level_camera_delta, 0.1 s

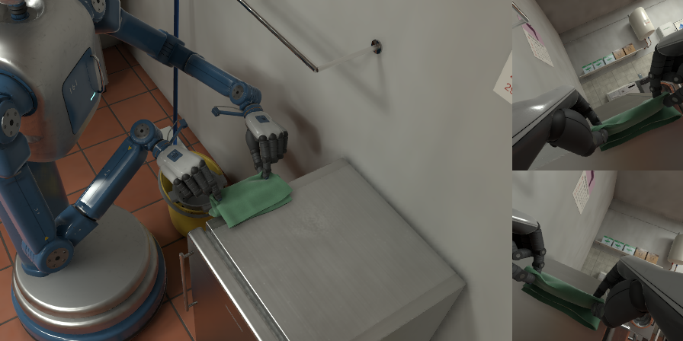R -65 1289 1032, 60 71 -38, 40 -67 -62, 0, tips 16 57 175, 23 81 177, 10 64 89, -14 61 80, -31 59 72. L 84 1293 1129, 13 73 -67, -41 66 63, 0, tips 27 -58 175, 24 -79 177, 10 -64 89, -14 -61 80, -31 -59 72. Camera 2176, 3 75 66, 100 -4 0

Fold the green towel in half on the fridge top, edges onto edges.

R492504511501500501500t507522492i504476490m500500500r500500500l501500500 L492503512502501501500t497479491i503522490m500500500r500500500l501500500
